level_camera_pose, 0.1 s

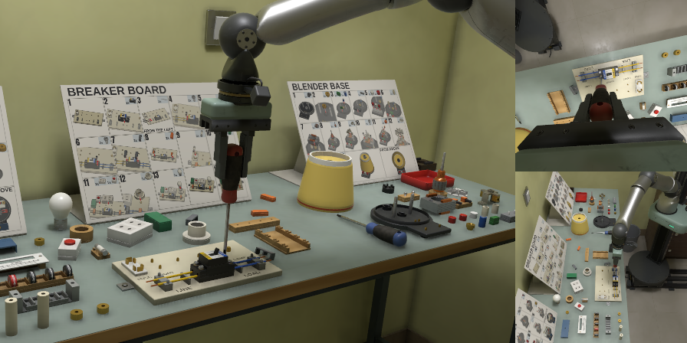R -19 303 1082, -1 100 0, -87 -1 -50, 31. Camera 500, 2 27 96, 100 -9 0
R495576521499600500413499450031

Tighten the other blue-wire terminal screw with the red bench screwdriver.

R495577521499600500413499450000
